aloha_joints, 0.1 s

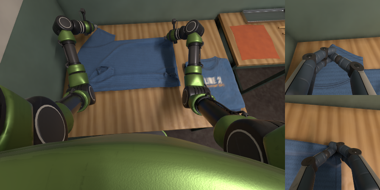R joints 0 29 77 44 -82 61, 759 -128 56, 64 9 -76, 26 -96 10, 0, tips 0 -1 144, 12 0 146, -12 9 147. L joints 22 26 86 49 -82 54, 754 370 120, 78 10 -61, 4 -99 -12, 0, tips 0 -1 142, 12 0 145, -12 -2 146. Torso joints 551. Base. Camera 89 5 730, 34 2 -94, 7 -100 0
[0.380, 0.456, 1.501, 0.862, -1.429, 0.943, 0.00, 0.000, -0.001, 0.142, 0.012, 0.000, 0.145, -0.012, -0.002, 0.146, -0.007, 0.498, 1.339, 0.768, -1.428, 1.066, 0.00, 0.000, -0.001, 0.144, 0.012, 0.000, 0.146, -0.012, 0.009, 0.147, 0.551, 0.000, 0.000, 0.000]

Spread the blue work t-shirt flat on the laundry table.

[0.378, 0.460, 1.491, 0.860, -1.427, 0.943, 0.00, 0.000, -0.005, 0.140, 0.012, 0.004, 0.143, -0.012, 0.005, 0.143, -0.007, 0.498, 1.339, 0.767, -1.428, 1.066, 0.00, 0.000, 0.023, 0.129, 0.012, -0.019, 0.135, -0.012, -0.014, 0.136, 0.551, 0.000, 0.000, 0.000]
